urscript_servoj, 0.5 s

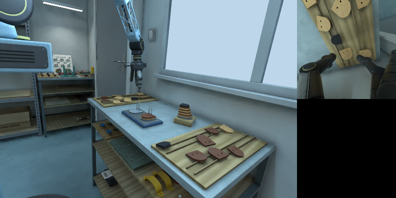R joints -27 51 1 89 -8 37 -36, 740 336 115, 8 -3 -100, 35 94 0, 62, tips 0 -44 176, 30 125 157, 0 41 178, -30 124 157. Torso joints 554. Base. Camera 134 -631 307, 57 78 -25, 81 -58 7
servoj([-0.4666, 0.8839, 0.0243, 1.5605, -0.1446, 0.6434, -0.6205])
rq_move(152)
set_thumb([0.000, -0.044, 0.176])
set_index([0.030, 0.125, 0.157])
set_middle([0.000, 0.041, 0.178])
set_ring([-0.030, 0.124, 0.157])
set_torso([0.554])
set_base([0.000, 0.000, 0.0000])

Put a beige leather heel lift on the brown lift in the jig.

servoj([-0.4474, 1.0239, 0.1070, 1.3006, -0.1950, 0.7619, -0.8054])
set_thumb([0.000, -0.043, 0.176])
set_middle([0.000, 0.042, 0.179])
set_ring([-0.030, 0.125, 0.157])
